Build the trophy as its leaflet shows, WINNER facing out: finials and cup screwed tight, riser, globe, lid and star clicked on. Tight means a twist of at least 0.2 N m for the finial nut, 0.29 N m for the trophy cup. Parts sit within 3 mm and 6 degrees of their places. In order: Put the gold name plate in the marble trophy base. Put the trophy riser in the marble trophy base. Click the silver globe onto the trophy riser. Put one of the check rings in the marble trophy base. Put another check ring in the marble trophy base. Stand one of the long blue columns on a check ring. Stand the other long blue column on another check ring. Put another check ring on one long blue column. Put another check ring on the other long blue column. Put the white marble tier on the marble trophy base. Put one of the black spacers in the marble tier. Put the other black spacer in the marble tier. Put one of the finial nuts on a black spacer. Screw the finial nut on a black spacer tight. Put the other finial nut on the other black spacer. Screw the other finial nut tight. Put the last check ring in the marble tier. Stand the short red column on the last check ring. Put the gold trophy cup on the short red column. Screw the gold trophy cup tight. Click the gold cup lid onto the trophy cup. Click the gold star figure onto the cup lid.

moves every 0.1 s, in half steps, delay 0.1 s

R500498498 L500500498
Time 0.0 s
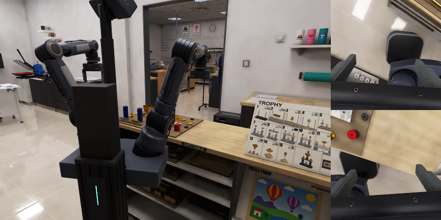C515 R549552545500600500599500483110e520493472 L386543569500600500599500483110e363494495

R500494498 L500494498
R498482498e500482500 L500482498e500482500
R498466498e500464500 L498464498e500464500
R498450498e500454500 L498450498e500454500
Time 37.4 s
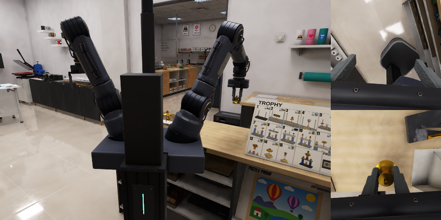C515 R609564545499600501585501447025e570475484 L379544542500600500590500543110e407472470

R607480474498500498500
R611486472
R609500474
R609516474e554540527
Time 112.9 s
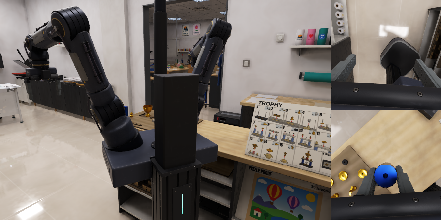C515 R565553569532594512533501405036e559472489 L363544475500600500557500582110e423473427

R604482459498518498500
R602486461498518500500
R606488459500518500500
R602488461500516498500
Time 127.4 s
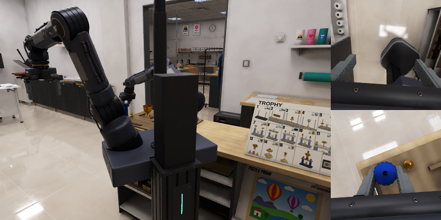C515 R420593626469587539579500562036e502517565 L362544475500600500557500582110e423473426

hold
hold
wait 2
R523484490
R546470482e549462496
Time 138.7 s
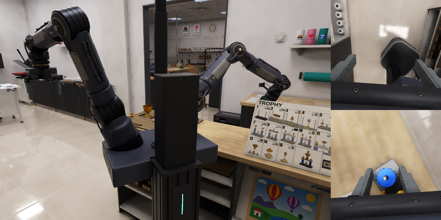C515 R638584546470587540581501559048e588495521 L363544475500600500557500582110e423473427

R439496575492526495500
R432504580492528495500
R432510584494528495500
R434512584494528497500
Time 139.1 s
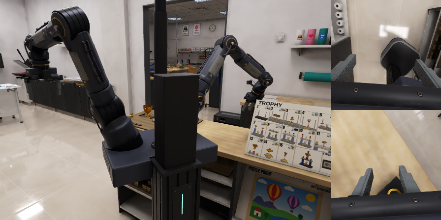C515 R625583561480590540590501544048e577486522 L363544475500600500557500582110e423473427

R432512582492530497515
R429512578492530497500
R423516577492530497500
R421520571492528499500
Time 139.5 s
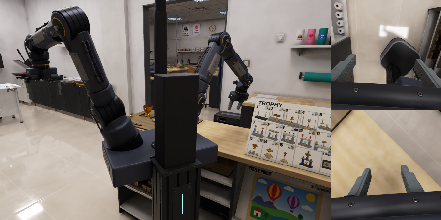C515 R611586579490592538597501524062e569482523 L363544475500600500557500582110e423473427

R417524569492528499500
R412524566492530499500
R412522564492530499500
R412524560492530499500e449508554
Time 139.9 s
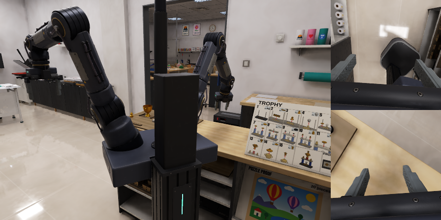C515 R594591593498594534600501503063e563481528 L363544475500600500557500582110e423473427

R408526558492530501500e436510559
R405522552492530501500
R402520545492530501500
R402520539494530501500
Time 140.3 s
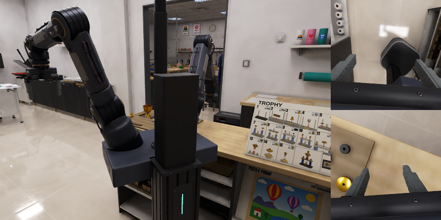C515 R575597605505596528598500482063e550483539 L363544476500600500557500582110e423473427

R398522535494530503500
R397520533494530503500
R399522531492530503500
R403526533494530503500
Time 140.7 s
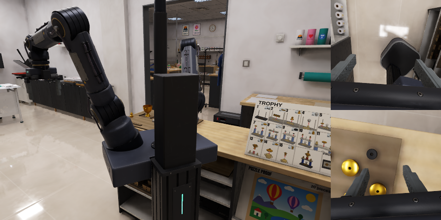C515 R553601612508597521592500462063e532487548 L363544476500600500557500582110e423473427

R407532532494526503500
R413534530496522504500
R436534522498514502500
R469532511500506502500
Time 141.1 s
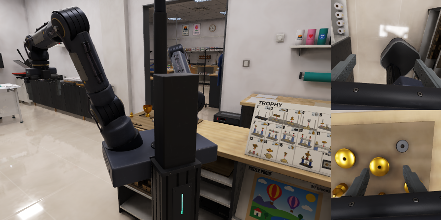C515 R535608619510598515584500446063e515495555 L362544476500600500557500582110e423473426

R490526503
hold
hold
hold
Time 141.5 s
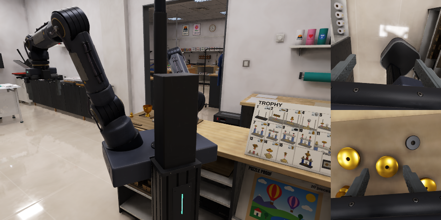C515 R532612620509598515583501445063e512499557 L363544475500600500557500582110e423473426

hold
hold
R502500498
R504500498
R504498496
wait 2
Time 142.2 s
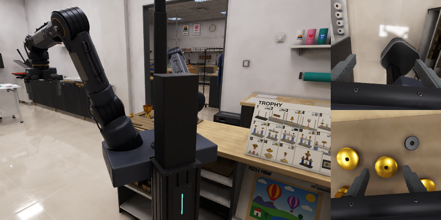C515 R532612620509598515583501445063e513499557 L363544475500600500557500582110e423473426

hold
R504514504498500500500
R503530506
R504534504
R502524500
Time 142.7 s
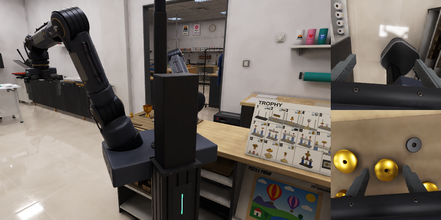C515 R533616621509599514583500445063e513502559 L363544475500600500557500582110e423473426

R500514498
hold
hold
R502498500500500500460
R502498500500500500460
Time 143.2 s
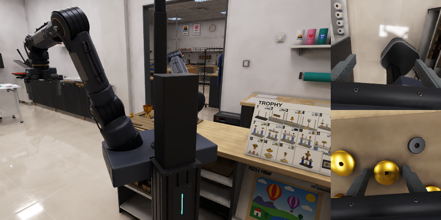C515 R533619621509599514583500445063e513504561 L363544475500600500557500582110e423473426

R502498498500500500460
hold
hold
R500498498500500500460
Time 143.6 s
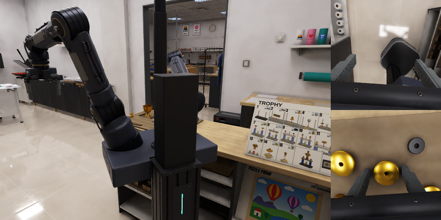C515 R533619621509599514583500445047e513504561 L363544475500600500557500582110e423473426

R500498498500500500490
R500498498500500500490
R502496500500500500490
R502476500
R504454500
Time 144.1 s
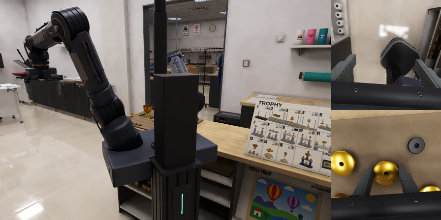C515 R533618621510599514583500445046e513504561 L363544475500600500557500582110e423473426

R502446500
R502454498
R502474498
hold
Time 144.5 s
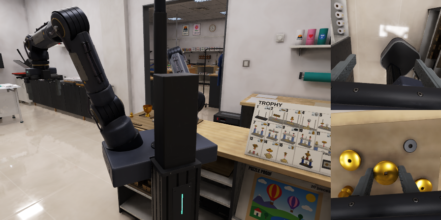C515 R533609621509599514583500445046e513498557 L363544475500600500557500582110e423473426

hold
hold
R517478489e501486488
R534458475500502500500
R558446459500504500500
